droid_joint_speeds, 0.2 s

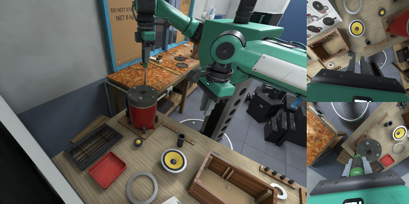R joints 119 24 -103 94 116 -88 75, 566 -61 367, 0 0 -100, 14 99 0, 29. L joints 99 59 -84 116 -80 100 -134, 502 284 297, 0 0 -100, -22 -98 0, 15. Torso joints 605. Base. Camera 837 516 602, -39 -69 -61, -88 46 4

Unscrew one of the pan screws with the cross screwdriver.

[-0.17, 0.06, 0.23, 0.00, -0.14, -0.13, -1.93, 1.00, 0.00, 0.00, 0.00, 0.00, 0.00, 0.00, 0.00, 0.86, -0.001, 0.000, 0.000, 0.00]
